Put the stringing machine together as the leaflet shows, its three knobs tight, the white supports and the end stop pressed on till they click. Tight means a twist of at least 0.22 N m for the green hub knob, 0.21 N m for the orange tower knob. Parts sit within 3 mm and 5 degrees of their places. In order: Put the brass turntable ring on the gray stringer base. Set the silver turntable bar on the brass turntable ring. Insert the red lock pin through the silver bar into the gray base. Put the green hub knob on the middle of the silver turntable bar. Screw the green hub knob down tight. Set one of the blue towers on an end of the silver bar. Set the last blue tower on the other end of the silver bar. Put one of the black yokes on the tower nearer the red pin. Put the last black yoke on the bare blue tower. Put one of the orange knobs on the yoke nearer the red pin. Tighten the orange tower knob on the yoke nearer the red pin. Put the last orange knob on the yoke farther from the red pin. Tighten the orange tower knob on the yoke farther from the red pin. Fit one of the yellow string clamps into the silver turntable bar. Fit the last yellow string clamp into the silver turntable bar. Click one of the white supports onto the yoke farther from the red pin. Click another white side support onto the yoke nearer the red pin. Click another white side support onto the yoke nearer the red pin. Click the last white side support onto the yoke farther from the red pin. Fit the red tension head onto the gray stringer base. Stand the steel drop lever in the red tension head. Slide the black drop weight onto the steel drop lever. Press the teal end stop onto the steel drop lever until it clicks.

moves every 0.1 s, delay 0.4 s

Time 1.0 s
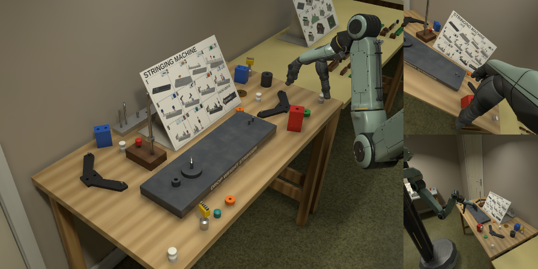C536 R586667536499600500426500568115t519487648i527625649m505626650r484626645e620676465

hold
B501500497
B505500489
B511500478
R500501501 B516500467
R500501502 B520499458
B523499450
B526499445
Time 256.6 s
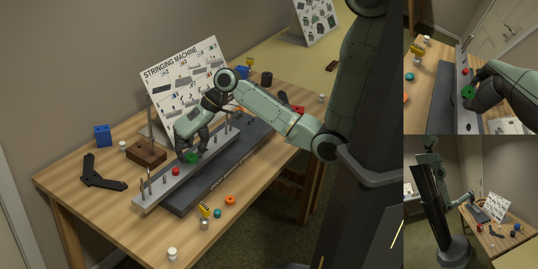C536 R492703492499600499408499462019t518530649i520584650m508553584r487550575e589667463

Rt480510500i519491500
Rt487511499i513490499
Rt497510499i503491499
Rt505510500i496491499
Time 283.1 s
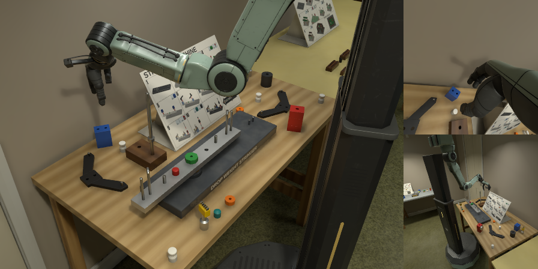C536 R419668526499600500464500593058t520517649i531595650m508595650r487548580e518626481

R509500516500503500500 B503500513
R509501515500503499500 B503500513
R508501513500503499500 B503500513
R507500513501503500500 B502500512
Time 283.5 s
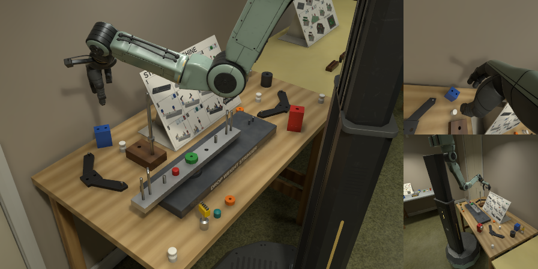C536 R419668526499600500464499593058t520517649i531595650m508595650r487548580e517627481

R507500512501502500500 B502500511
R508500512500502500500 B502500510
R507499512500503500500 B502500509
R506499511 B502500508
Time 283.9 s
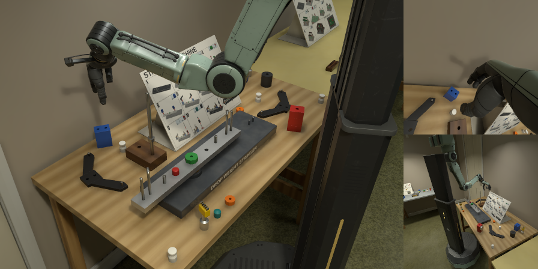C536 R419668527500600500465500594058t520517649i531595650m508595650r487548580e517627481

R505500509500502500500 B502500508
R505500508 B501500507
R504500508500501500500 B501500506
R504499507500502500500 B501500505
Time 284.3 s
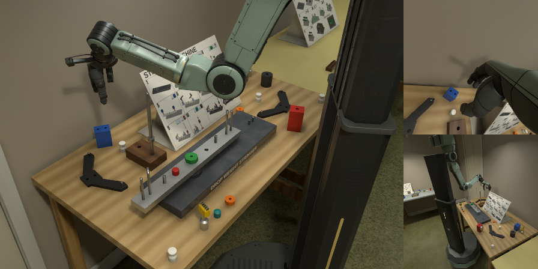C536 R420668528500600500465500594058t520517649i531595650m508595650r487548580e517627480

R504500506 B501500505
R503500506 B501500504
R502500505500501500500 B501500503
R502500504
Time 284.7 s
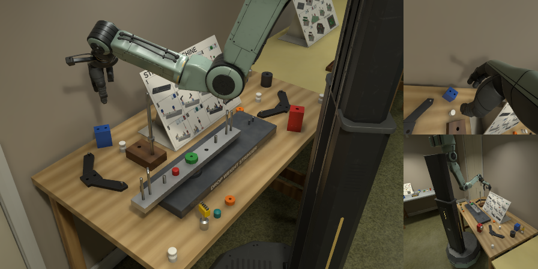C536 R420668528500600500465500594058t520517649i531595650m508595650r487548580e517627480

R502500503 B500500501
R502500502
R501500502501501500500
R500500502
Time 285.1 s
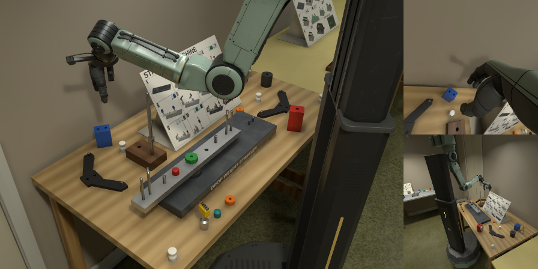C536 R420668529500600500466500594058t520517649i531595650m508595650r487548580e517628480

R500500501500500500500
hold
hold
R499502501t500501500m500499500
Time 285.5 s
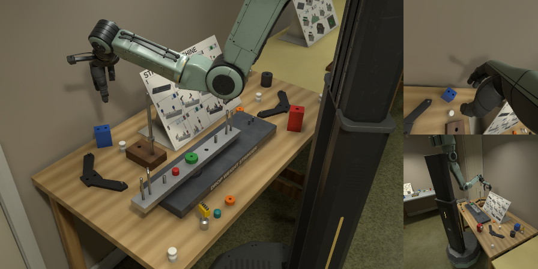C536 R421668530500600501467499594058t520517649i531595650m508595650r487548580e517628480

R498505502t500506500i500497500m500497499r500500499
R497510503t500502500i500499500m500498500r500501500
R495515505500501500500t500504500i500498500m500498500r500500499
R493521507t500499500r500500501
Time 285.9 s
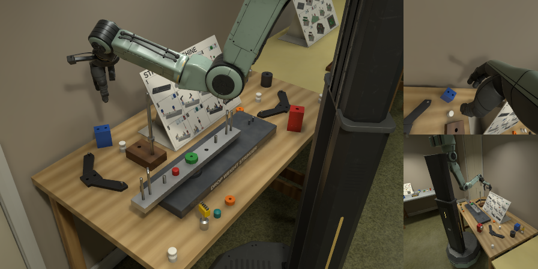C536 R421668530499600500467499594058t520517649i531595650m508595650r487548580e517628480

R492525508500501500500
R491528508
R490528508500501501500
R491528508500502501500m500501500
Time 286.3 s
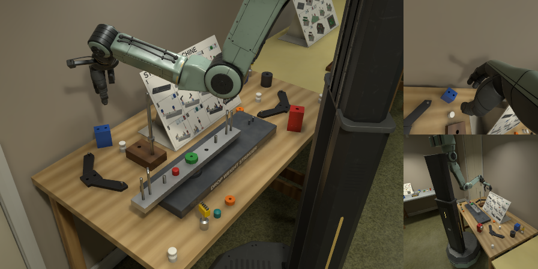C536 R419672532500600500467500594053t520521649i531593650m508592650r487549579e516627481

R492529509
R493529508
R495528505
R497524503
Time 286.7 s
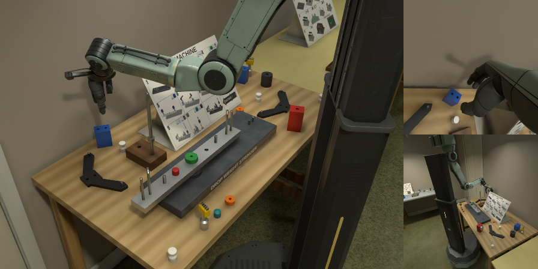C536 R415686536500600500469500595053t520520649i531592650m508592650r487549580e510625484

R498519502
R499512501
R500507500
hold
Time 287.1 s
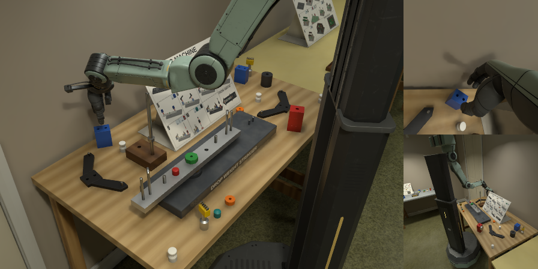C536 R412697539500600500470500595053t520520649i531592650m508593650r487549580e506623485

R500501500
hold
hold
R500501500
